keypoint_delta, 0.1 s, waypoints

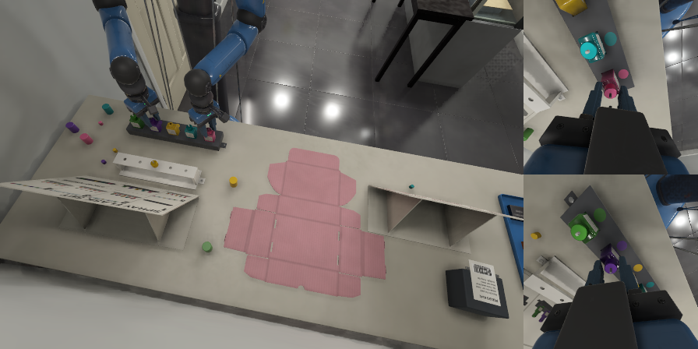R -368 739 579, -1 100 0, 60 0 80, 31. L -155 738 540, -1 100 0, 69 1 72, 31. Base. Camera 827, 5 90 44, 100 -6 0

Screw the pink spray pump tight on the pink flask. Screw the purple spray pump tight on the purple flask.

R499500500513499493489499506 L500500500489500509511500492 B500500500
